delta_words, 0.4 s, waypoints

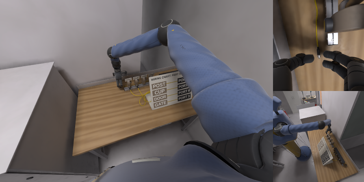R -174 716 731, 1 100 0, 16 0 -99, 23, tips 0 -24 158, 15 22 160, -15 22 160. Base. Head -15 48. Camera 766, 0 75 66, 100 0 0

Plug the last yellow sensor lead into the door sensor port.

R right 4 down 49 cw 1t500500500i500500500m500499500 B500500500
